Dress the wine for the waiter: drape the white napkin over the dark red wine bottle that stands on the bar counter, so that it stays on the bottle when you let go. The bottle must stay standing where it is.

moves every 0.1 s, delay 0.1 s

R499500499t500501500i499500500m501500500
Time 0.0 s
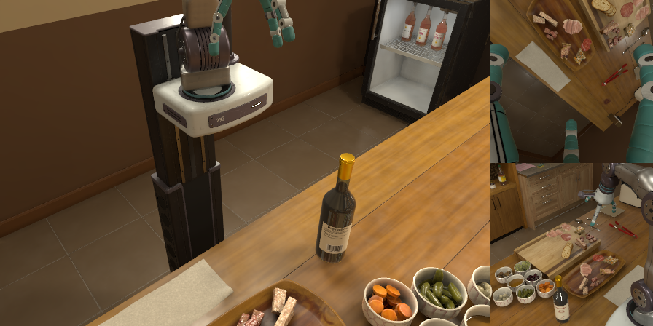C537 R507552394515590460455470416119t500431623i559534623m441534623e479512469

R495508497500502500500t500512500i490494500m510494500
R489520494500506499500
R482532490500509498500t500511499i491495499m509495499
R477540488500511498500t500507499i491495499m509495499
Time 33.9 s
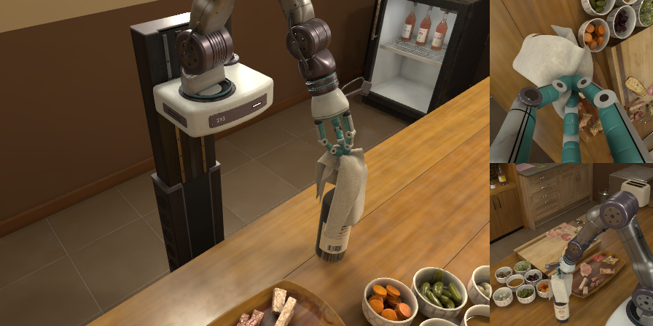C537 R550615414535589471479477405000t500494623i503502624m492505623e503520453

Rt500454501i540523500m464521501
Rt500460500i537522501m463521500
Rt500475497i527516497m476514498
hold
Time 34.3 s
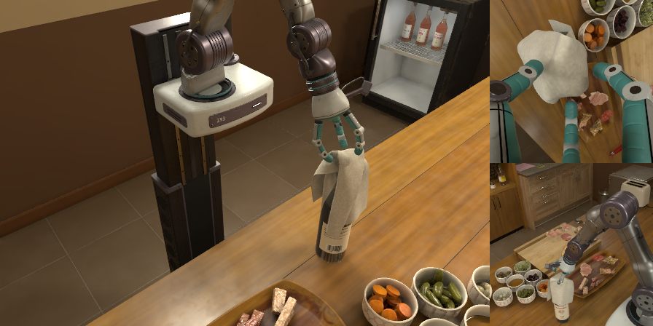C537 R551615414535589471479477405076t500453625i537521625m461523625e503520453

Rt500496499
Rt500499500
hold
hold
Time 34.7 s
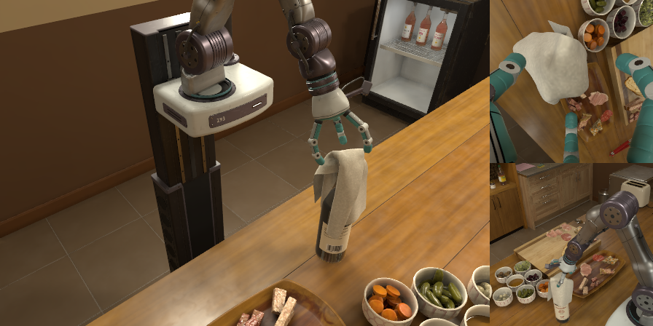C537 R551615414535589471479477405093t500446623i546527623m454526623e503520453

hold
R498499499
R498494500
R497488501
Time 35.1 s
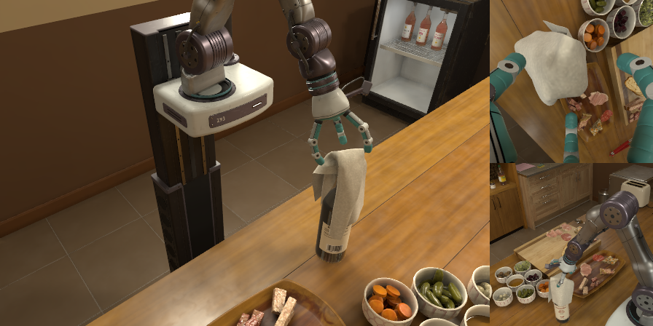C537 R550614414535589471479477405093t500446623i546527623m454527623e502519454

R496481501
R496475501
R495467502
R494461504
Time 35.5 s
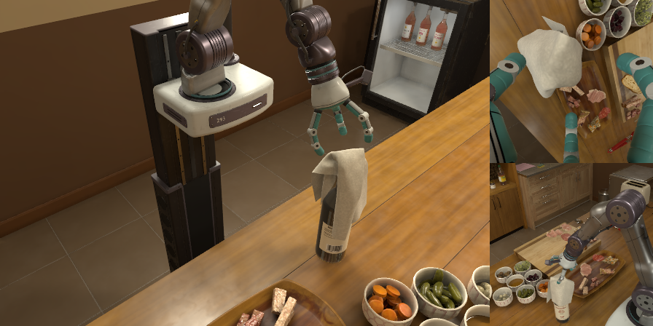C537 R550606415535589471479477405093t500446623i546527623m454527623e496516459

R492457505
R490457506
R490460505
R491465505
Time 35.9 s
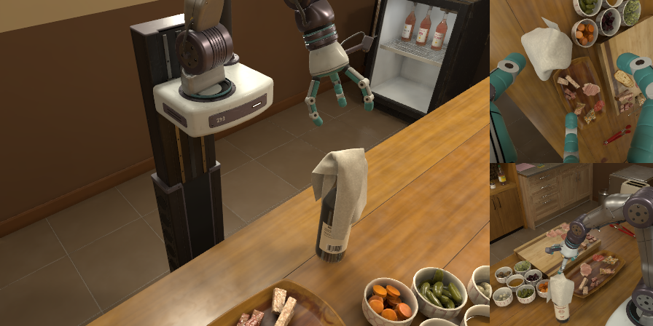C537 R547589417535589471479477405093t500446623i546527623m454527623e486512467

R493472504
R494479503
R496488501
hold
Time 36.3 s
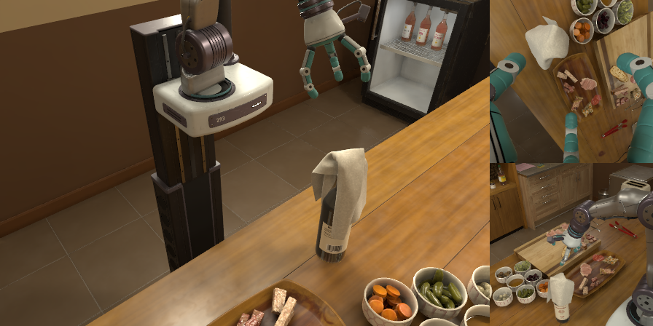C537 R544578419535589471479477405093t500446623i546527623m454527623e482512471

hold
hold
hold
hold
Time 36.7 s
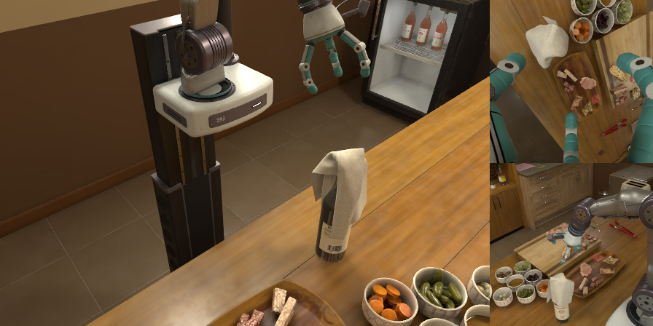C537 R544578419535589471479477405093t500446623i546527623m454527623e482512471

hold
hold
R499500498
hold
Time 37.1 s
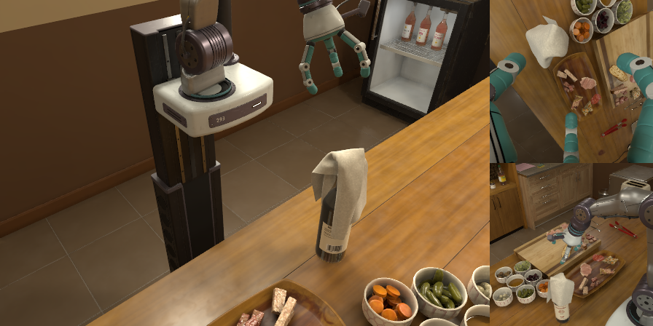C537 R544578419535589471479477405093t500446623i546527623m454527623e482512471

hold
hold
hold
hold
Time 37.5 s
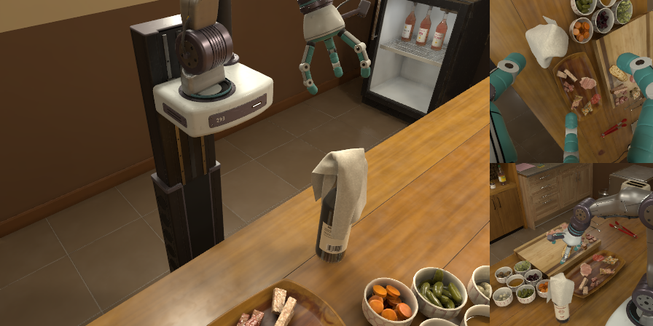C537 R544578419535589471479477405093t500446623i546527623m454527623e482512471

R499500499
hold
hold
hold
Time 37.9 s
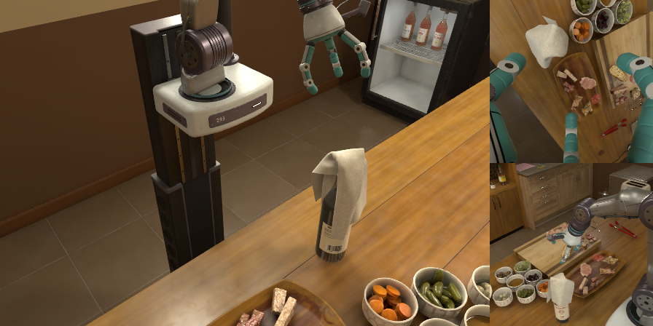C537 R544578419535589471479477405093t500446623i546527623m454527623e482512471

done
